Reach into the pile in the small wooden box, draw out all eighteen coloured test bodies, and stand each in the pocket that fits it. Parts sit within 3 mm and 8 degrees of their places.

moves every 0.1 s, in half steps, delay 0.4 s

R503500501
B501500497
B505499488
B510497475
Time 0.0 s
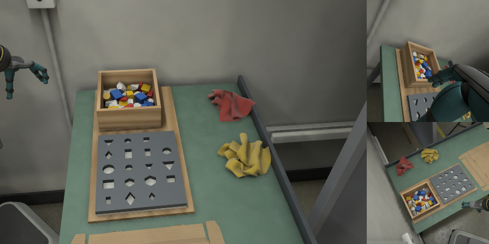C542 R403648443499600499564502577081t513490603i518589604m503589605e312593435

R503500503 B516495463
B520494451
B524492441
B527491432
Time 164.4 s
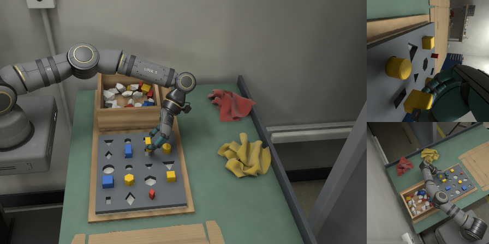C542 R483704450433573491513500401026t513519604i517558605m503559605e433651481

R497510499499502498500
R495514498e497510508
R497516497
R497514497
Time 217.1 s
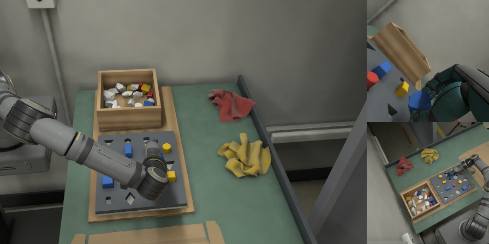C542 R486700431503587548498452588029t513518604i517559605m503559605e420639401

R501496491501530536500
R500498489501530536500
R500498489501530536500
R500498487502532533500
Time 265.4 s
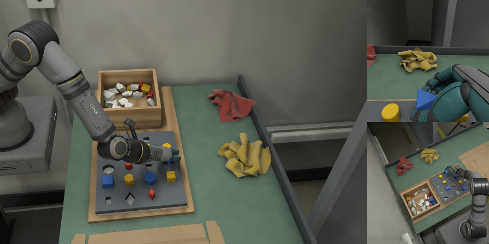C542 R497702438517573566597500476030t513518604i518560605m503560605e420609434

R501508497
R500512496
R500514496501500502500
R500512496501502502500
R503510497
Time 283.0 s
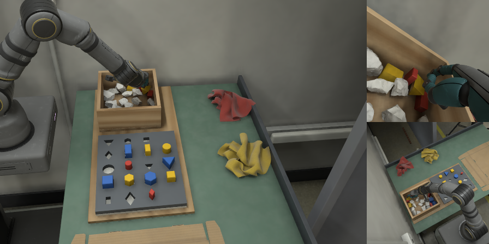C542 R471706519502599514541486590000t528566579i524592602m505534553e417606459

R493496494501494504500
R487496488502488506500
R478496481503484507500
R472498476505482507500
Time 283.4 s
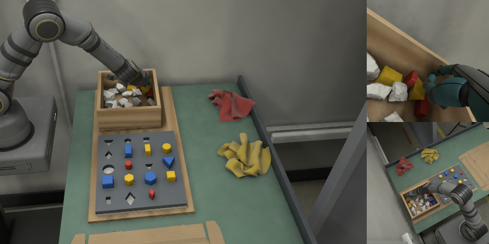C542 R472707521502599514541486590000t528566579i524592602m505534553e418607459

R467504476503486507500
R467512476
R469518480
R475518484
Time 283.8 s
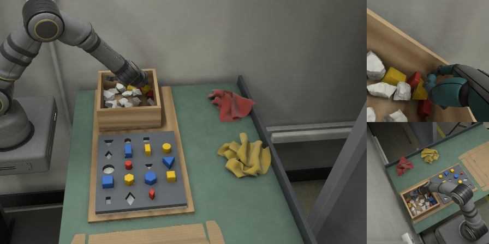C542 R470706520499599515536486592000t528566579i524592602m505534553e418607459

R483512489500500500500
hold
R497502497
hold
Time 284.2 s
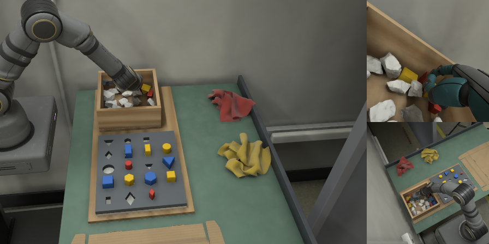C542 R465708517496599516532486594000t528566579i524592602m505534553e418606457

hold
hold
R497504503
R495508508
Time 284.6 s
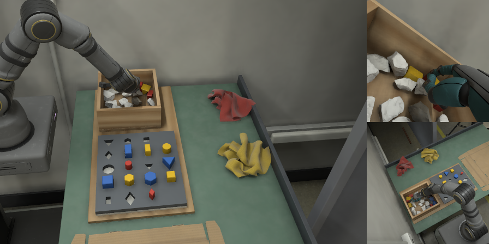C542 R463709516496599516532486594000t528566579i524592602m505534553e418606457

R493512511
R495512508
R498514505
R499512503
R501510502
hold
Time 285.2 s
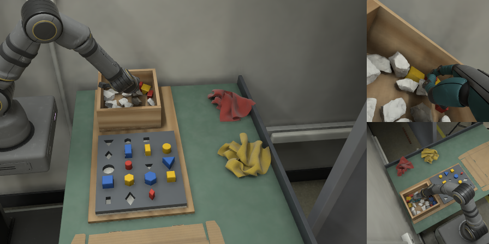C542 R462710517496599516532486594000t528566579i524592602m505534553e418606457

hold
hold
hold
R503500490
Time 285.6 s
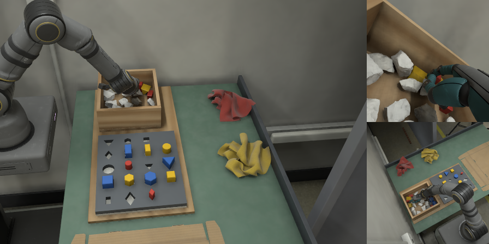C542 R462712517496599516532486594000t528566579i524592602m505534553e419608457

R503500484
R505502479
R504504477
R506508476
R507510474
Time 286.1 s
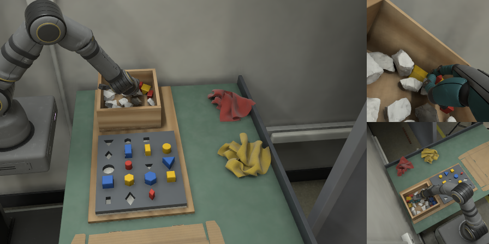C542 R462713517496599516532486594000t528566579i524592602m505534553e420608457

R509510473
R508506471
R509502473498498501500
R511500472492496501500
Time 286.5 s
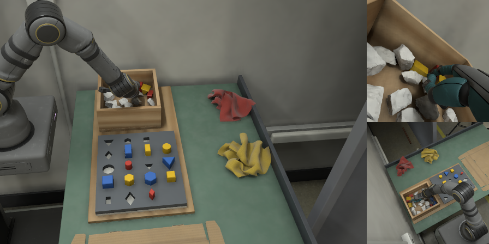C542 R463713514496599516532486594000t528566579i524592602m505534553e420608456

R513498472488492502500
R515494473482490503500i499499501
R515494473480488503500
R516492475480488503500
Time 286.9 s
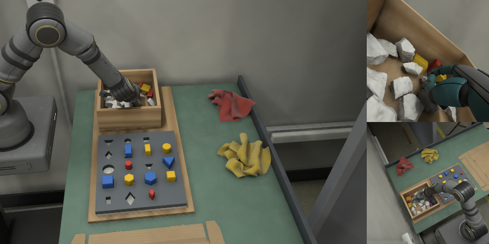C542 R464714510496599516531486594000t528566579i525593601m505534553e421608455

R512496481
R508498488492496501500
hold
Ri500497501
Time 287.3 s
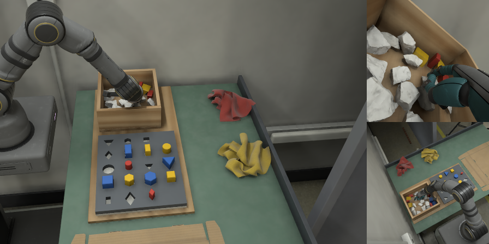C542 R466714505494600507527495596000t528566579i524593602m505534553e420608456

R501500497
hold
Ri499496501
hold
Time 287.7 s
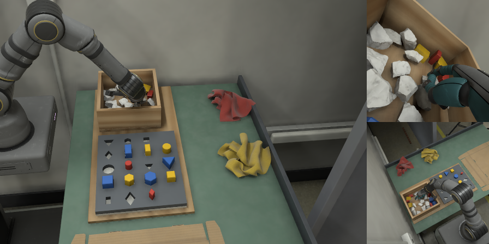C542 R467713504493600503524499597000t528566579i525594601m505534553e419608458

hold
R500488500498500501500i499497501
R500474504497502499500i498497502
R500464513501506497500i498497502
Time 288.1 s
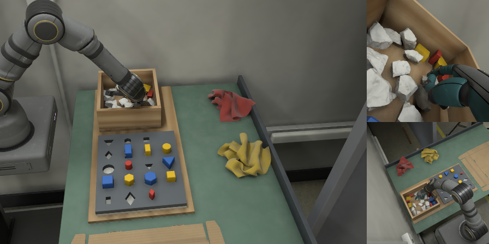C542 R467713503493600502524499597000t528566579i525593602m505534553e419608458

R503460525507514495500i500501500
R505466537514522491500i501502499e482482486
R506470545517528489500
R509480548517526489500
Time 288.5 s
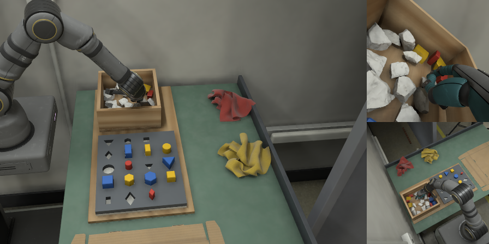C542 R467711504493600502524500597000t528566579i523590603m505534553e419607458

R509490548514520492500
R515500550509512495500
R515508550
R516510549
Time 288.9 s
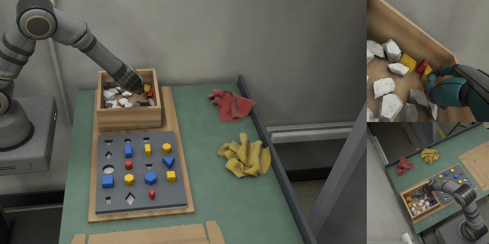C542 R468706510498600509535492593000t528566579i524592602m505534553e415604457

R512510544
R509506531
hold
hold
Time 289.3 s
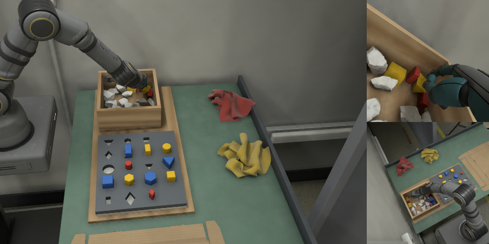C542 R470706518502599513541487590000t528566579i524592602m505534553e416605457

hold
hold
R503506501
R503510503
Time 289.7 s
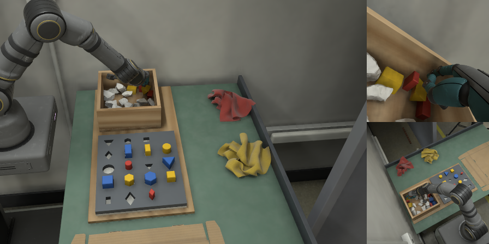C542 R472707522502599513541487590000t528566579i524592602m505534553e419607460

R506514504
R508514503
R507514502
R504514500
R502514499i500501499
